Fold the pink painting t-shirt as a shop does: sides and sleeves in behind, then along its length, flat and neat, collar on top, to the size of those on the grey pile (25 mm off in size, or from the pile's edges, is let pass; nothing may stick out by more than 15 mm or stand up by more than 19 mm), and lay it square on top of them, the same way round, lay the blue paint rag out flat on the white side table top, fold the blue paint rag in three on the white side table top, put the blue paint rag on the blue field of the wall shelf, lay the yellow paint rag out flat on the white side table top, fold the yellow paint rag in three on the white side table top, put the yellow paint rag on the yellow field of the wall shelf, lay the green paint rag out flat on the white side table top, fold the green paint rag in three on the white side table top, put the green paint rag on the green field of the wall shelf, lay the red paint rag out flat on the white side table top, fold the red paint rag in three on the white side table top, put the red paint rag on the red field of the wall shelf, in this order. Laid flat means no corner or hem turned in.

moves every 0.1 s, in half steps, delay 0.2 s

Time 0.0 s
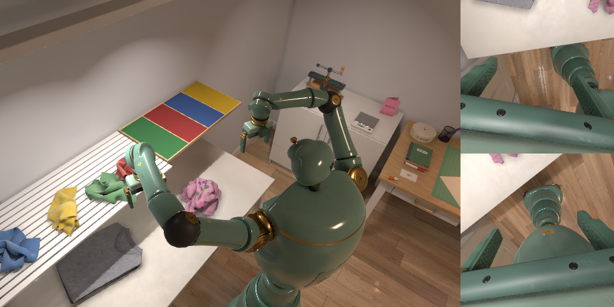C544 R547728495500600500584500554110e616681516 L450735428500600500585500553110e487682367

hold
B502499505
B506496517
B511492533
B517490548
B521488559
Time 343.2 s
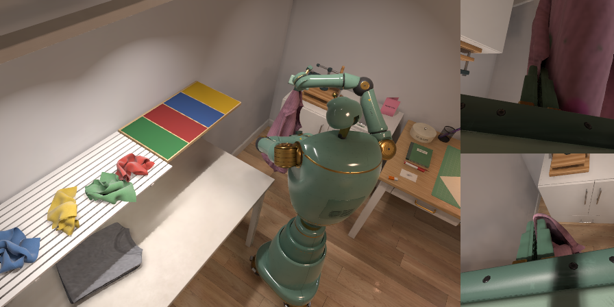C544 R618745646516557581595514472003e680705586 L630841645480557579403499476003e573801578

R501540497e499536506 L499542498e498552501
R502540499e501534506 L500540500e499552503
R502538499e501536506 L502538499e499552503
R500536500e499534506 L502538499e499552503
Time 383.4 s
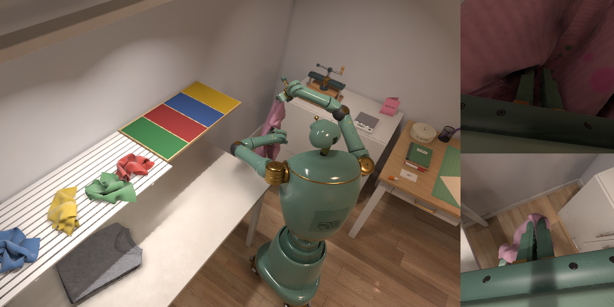C544 R600781662478574563575472560003e678763611 L592858662476564573441549436011e540824590

L503500498497522525500
L503498501497522525500
L502498499497522525500
L501498497497522525500
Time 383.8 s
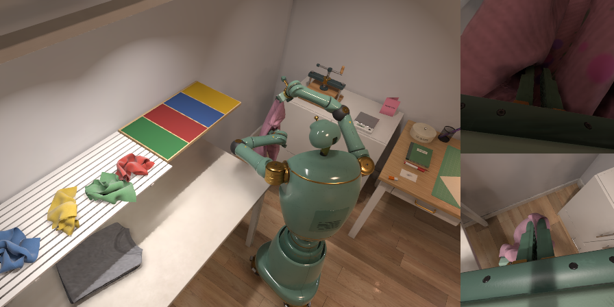C544 R600781662478574563575472560003e678763611 L593858662476561575421533449011e540821591

L499498498497522525500
L500498500496522524500
L502500499496522524500
L499498498497522525500
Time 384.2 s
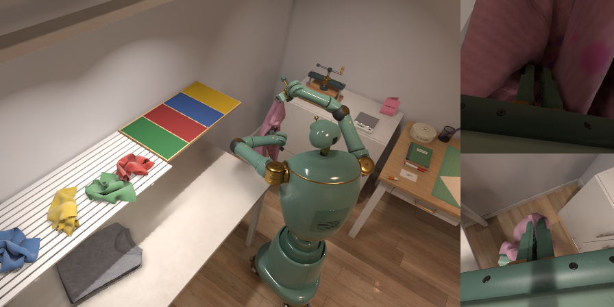C544 R600781662478574563575472560003e678763611 L593858662478559578410517461010e540819591

L499498498498518520500
L500498500498512513500
L502498499
hold
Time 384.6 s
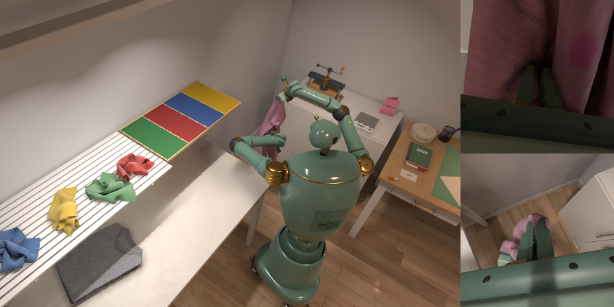C544 R600781662478574563575472560003e678763611 L593858662480557579403501474010e539817591

hold
hold
hold
hold
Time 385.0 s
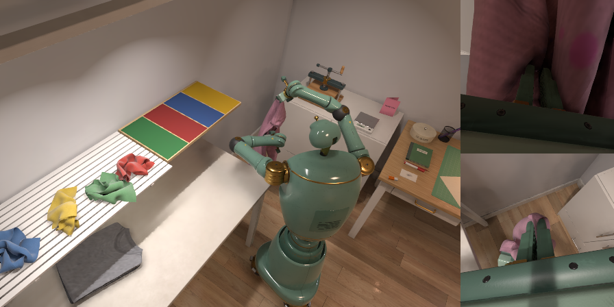C544 R600781662478574563575472560003e678763611 L594858662480557580403500476010e539816591

L502498499
hold
hold
hold
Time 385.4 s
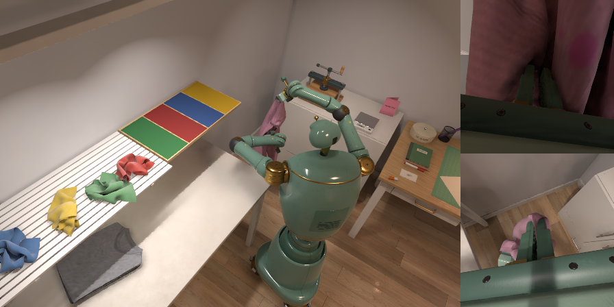C544 R600781662478574563575472560003e678763611 L594858662480557580403500476010e539816591

hold
hold
hold
hold
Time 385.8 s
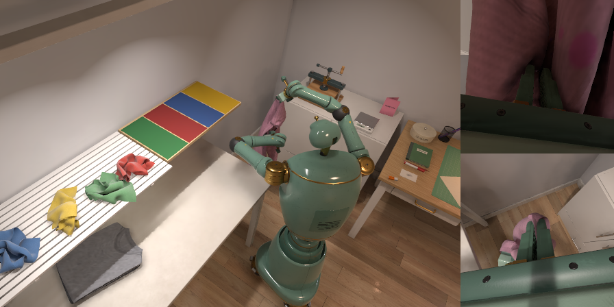C544 R600781662478574563575472560003e678763611 L594858662480557580403500476010e539816591

hold
hold
hold
hold
hold
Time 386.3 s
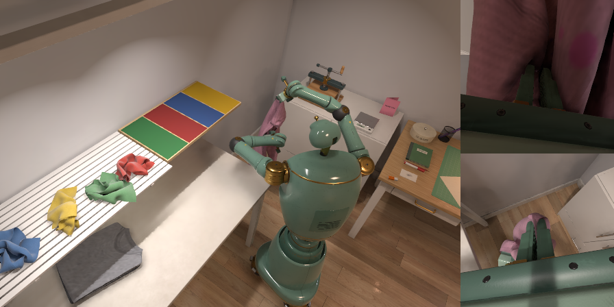C544 R600781662478574563575472560003e678763611 L594858662480557580403500476010e539816591

hold
hold
hold
hold
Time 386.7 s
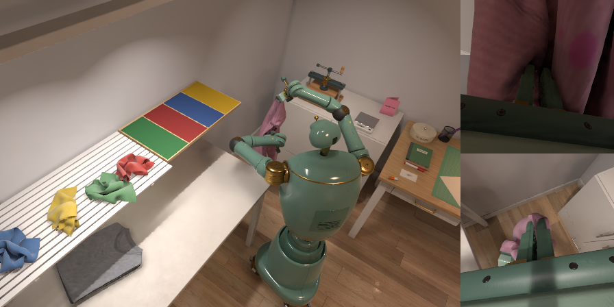C544 R600781662478574563575472560003e678763611 L594858662480557580403500476010e539816591

R512498504502498499500 L501492483498500497504
R524498511 L499484465495498489511
R537500514501496497500 L495474447493496481500
R546502516500494496500 L487472437490496476505e458476467
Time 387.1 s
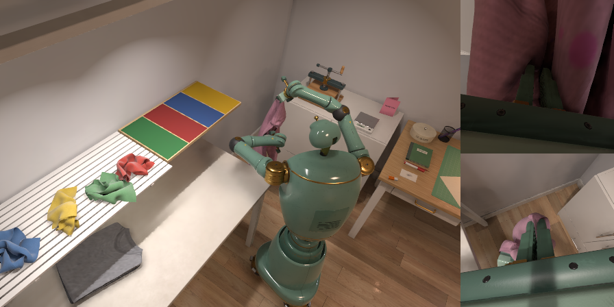C544 R601781663478574563575471560003e679764612 L594858661481558579403501476014e538816591

R545504512499490491500 L477478441489492474500
R538504505498488489500 L467486447486488473504
R534504498497488488500 L460492454485488472500
R532504494497488488500 L457498461485488472505
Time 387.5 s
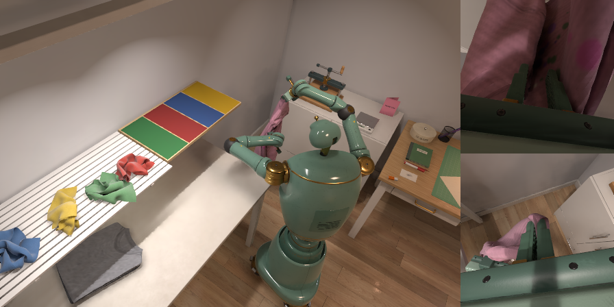C544 R610782666477575562569468564003e689765616 L590852648489567574406517470030e527811581

R529506494497488488500 L455498462485486472500
R530506495497486488500 L455496462488486472504
R530506495497486488500 L455496462488486472500
R527506495498488489500 L459496464487488475500
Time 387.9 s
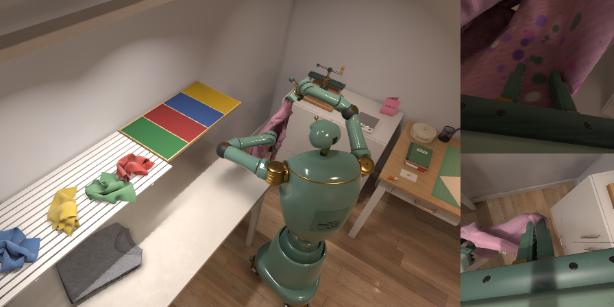C544 R616784666478578559561464570003e694765617 L582852640496575566413531460035e519810571

R518504496500494493500 L474496476492492484500
hold
R501500497499500498500
R499498498
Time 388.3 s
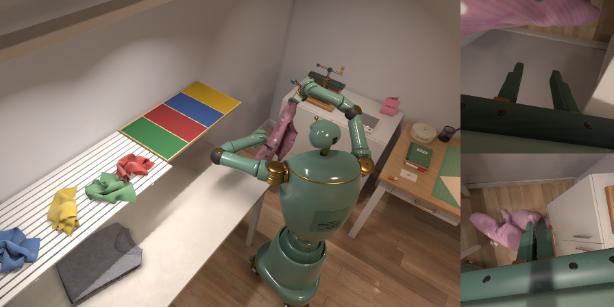C544 R622785665480580556552461575003e698766618 L573851633505580560424542450039e512809558

hold
hold
hold
hold
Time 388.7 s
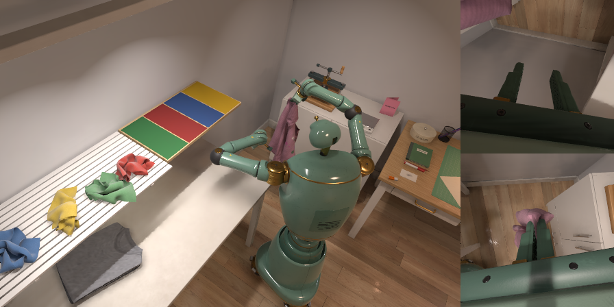C544 R622785665480581556552461576003e698766618 L573851633505580560424542450039e512809558

hold
hold
hold
hold
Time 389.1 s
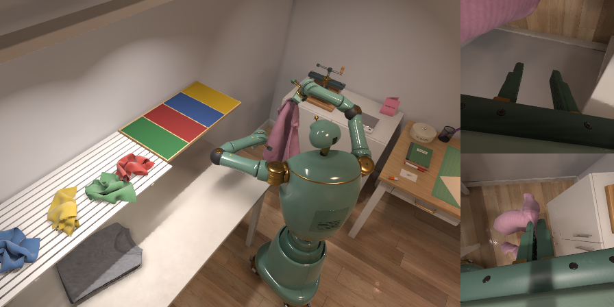C544 R621785665480581556552461576003e698766618 L573851634504580560424542450039e512809558

hold
hold
hold
hold
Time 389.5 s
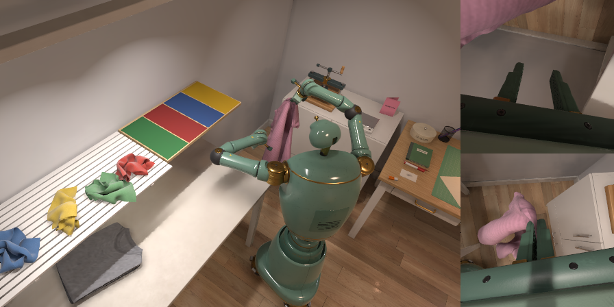C544 R621785665480581556552461576003e698766618 L573851634504580560424542450039e512809558

hold
R503500498 L498498497499500498504
R512502497500494496500 L483498487493496488500
R520506495499488491500 L467500478489490479500
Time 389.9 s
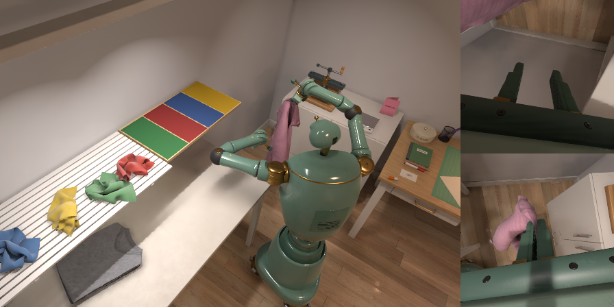C544 R622785665480581556552461576003e698766618 L573851633505580560424542450042e512808558

R522508491499480487500 L466500476488486477500
R520510487499474484500 L470500479488482477500
R519510486500472481500 L472500485487482480500
R519510486500472481500 L471502487487482480503
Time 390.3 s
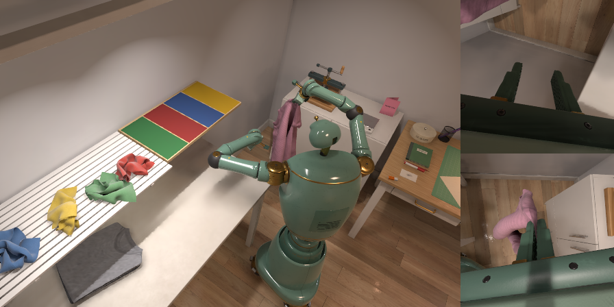C544 R625787664480582554543458580003e701767618 L568851630511583555433547443043e510807550

R517510485500474481500 L471502487487482480500
R519510486500474481500 L473502486487482480500
R520510483501472483500 L473502486487482480500
R521510485501472483500 L474504485487482480500
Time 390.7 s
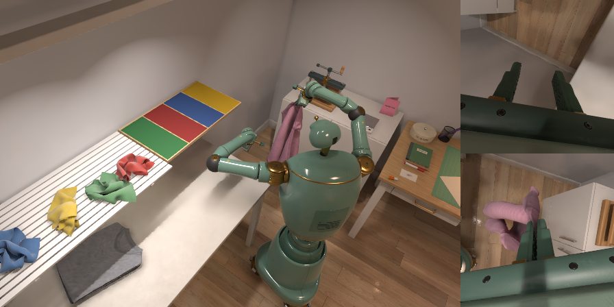C544 R629790661481585549516453587003e706769620 L561852627518586548452551428046e508806541

R519510486500472481500 L476502484487482480500
R518510484500472481500 L474502485488484481503
R517508485501472483500 L479502489488486484500
R513506487501472483500 L486500492490488487500
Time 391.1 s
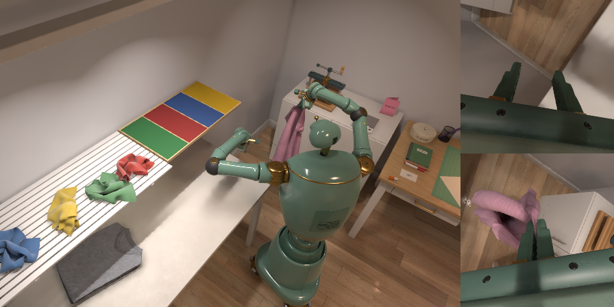C544 R633792658482587546494452588003e708771620 L556852624525587544468550419046e507806537

R508504490502472485500 L492500495495492492500
R506500491505472485500 L496500498498494497500
R506498491505470485500 L499500498498496497500
R505498492502470485500 L500498500498496497500
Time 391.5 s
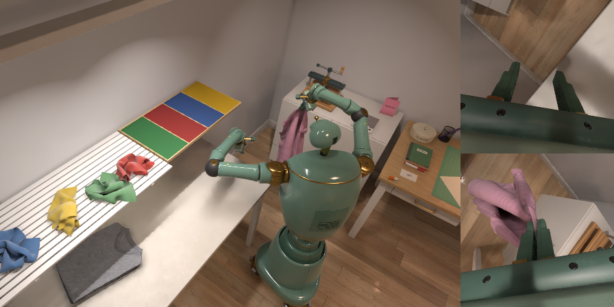C544 R636794656484588544466453582003e711773621 L552853622530587540481546413049e507805534

R504498491503472486500 L500498500496496498500
R504498491505470485500 L500498500497496499500
R506498491505470485500 L501500497499496498500
R505498492503472486500 L501500497498496497500
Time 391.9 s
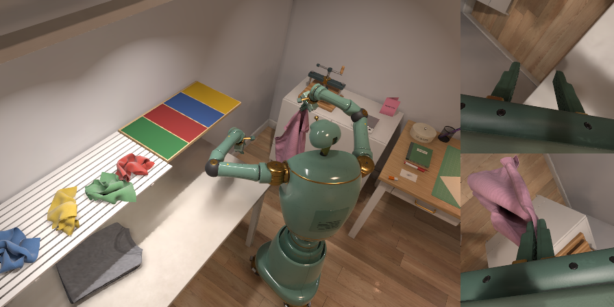C544 R637794654484589543444456570003e711774621 L552853622530587539485545412049e507806535

R505498492503472486500 L499498498498496497500
R504498491503470486500 L500498500498496497500
R504498491505470485500 L502498499498496497500
R505498492505472485500 L502498499498496497500
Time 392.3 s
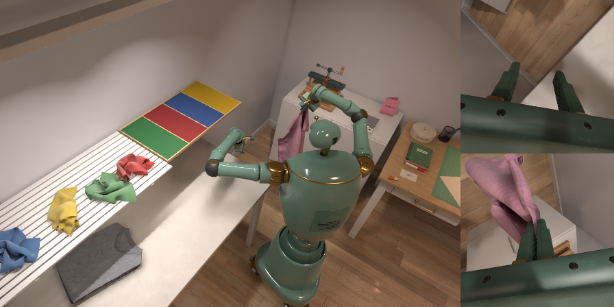C544 R638794653484590541425462554003e711776622 L552853622531587539489544411049e507806534

R505498492503472486500 L500498500498496497500
R505498492503470486500 L500498500498496497500
R505498492504470483500 L500500500499496498500
R505498492504470483500 L500500500499496498500
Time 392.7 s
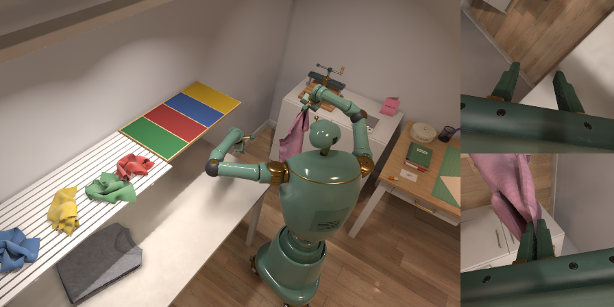C544 R638794651484590540411469535003e711777622 L552853622532587538493542410049e507806535

R503498493505470485500
R503500493504470488500 L501498497499498498500
R503500493504472488500
R502498496506472487500
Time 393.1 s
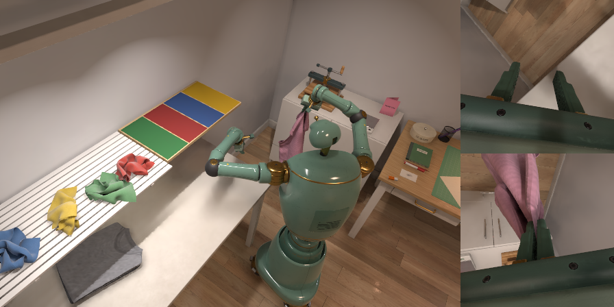C544 R639794650486591540404478515003e711778623 L552853623532587538495542409049e507806535

R500496496505470485500
R500498496505470485500
R501498494506470487500e500500500
R501498494504470488500e506498499
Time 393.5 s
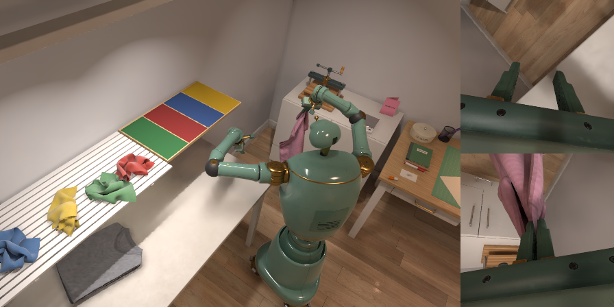C544 R639793649486591540401489490003e710779623 L552853622532587538496541409049e507806535

R501498494504470488500e503494498
R501498497506470487500
R501498497506470487500
R502498496504470488500e500500500
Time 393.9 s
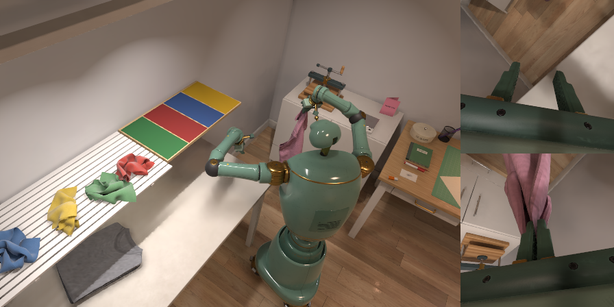C544 R639794649486591540405498469003e710779623 L552853622532587538496541409049e507805534

R502498496504472488500e503494498
R501498494506470487500
R500500496506470487500e502496499
R501498497506470487500
